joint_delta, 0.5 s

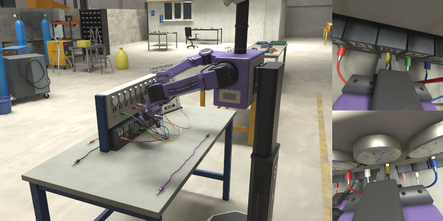R joints 94 18 69 80 39 63 -121, 672 -38 202, 64 5 -76, 8 -100 0, 15. L joints 75 33 72 88 14 63 -109, 627 146 70, 64 5 -77, 7 -100 0, 15. Torso joints 843. Base. Camera -368 1524 729, 47 -83 -30, -87 -48 -2

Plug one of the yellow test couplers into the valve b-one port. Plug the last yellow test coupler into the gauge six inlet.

R500504501505503499501514 L499503500504498500501515 B500500500
